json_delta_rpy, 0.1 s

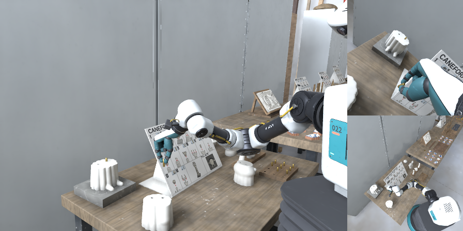R 440 -459 182, 0 0 -100, 63 -78 0, 0, tips 15 36 124, 17 55 125, 7 45 63, -10 43 56, -22 42 51. Base. Camera 671 518 585, -26 -94 -22, -97 26 1

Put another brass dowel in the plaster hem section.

{"base": {"forward": 11.3, "left": 3.8, "turn_left": 1.6}}
